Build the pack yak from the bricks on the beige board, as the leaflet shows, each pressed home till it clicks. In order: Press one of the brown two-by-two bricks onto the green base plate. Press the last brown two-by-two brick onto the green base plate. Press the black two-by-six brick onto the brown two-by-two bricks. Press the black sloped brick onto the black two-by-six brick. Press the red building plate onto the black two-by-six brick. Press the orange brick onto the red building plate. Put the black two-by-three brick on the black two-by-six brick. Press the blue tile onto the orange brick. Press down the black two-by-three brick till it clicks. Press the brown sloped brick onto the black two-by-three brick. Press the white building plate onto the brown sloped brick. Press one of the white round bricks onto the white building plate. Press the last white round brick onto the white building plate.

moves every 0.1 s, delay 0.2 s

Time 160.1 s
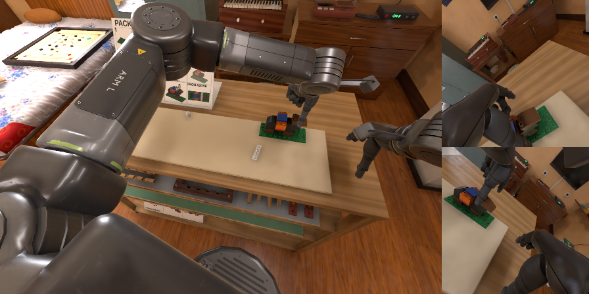C554 R585605319500600500524500597096t515488623i521606624m504606625r487607622l472604602e626546231 L558602357500600500474500403065t515506625i517398625m506455587r490460566l479461559e473538335 E528550

hold
L496500497500505500500t499496501i500505502
L491502494500513500500t499490502i500511502
L484505491500522500500t500485501i500511501
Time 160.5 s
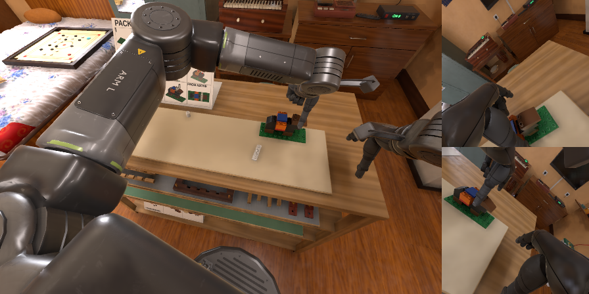C554 R585605319500600500524500597096t515488623i521606624m504606625r487607622l472604602e626546231 L558602358500600500474500403071t515512623i515394624m506456575r490460566l479461559e473538335 E528550

L477507488500530500500t500487498i500512497e459503508
L473508486500536500500t500490494i500510492e452504507
L473508487500538500500t500491487i501512484e453504504
L474509486500538500500t501490484i501511485e456504501
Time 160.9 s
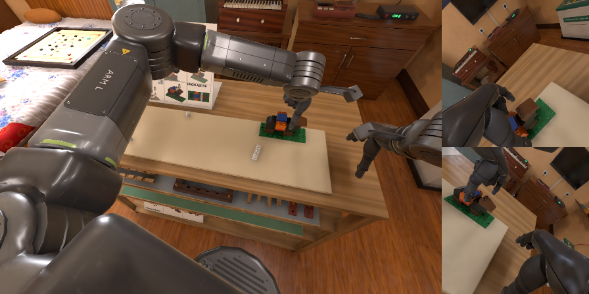C554 R585605319500600500524500597096t515488623i521606624m504606625r487607622l472604602e626546231 L553604354499600500449500414050t515497624i515408625m506457574r490460566l479461559e462539337 E528550

L475509486499538499500t501490488i501510491
L475510485499538500500t501488494i501510497
L474510485499538500500t501490498i501510500
L474509484500538500500t501490499i501505499
